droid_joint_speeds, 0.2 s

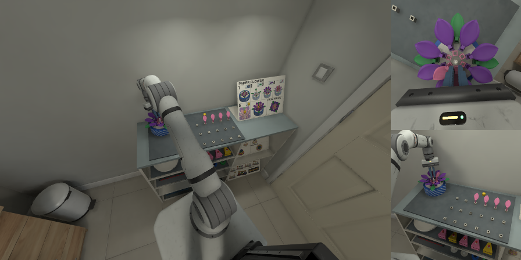R joints 0 56 57 -4 79 -17, 722 -19 122, -21 -7 -97, -30 95 -1, 10. Torso joints 513. Camera -8 109 724, 58 -35 -73, -51 -86 0

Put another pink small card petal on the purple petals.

[0.01, -0.07, 0.00, 0.00, 0.07, 0.00, 0.80, 0.000]
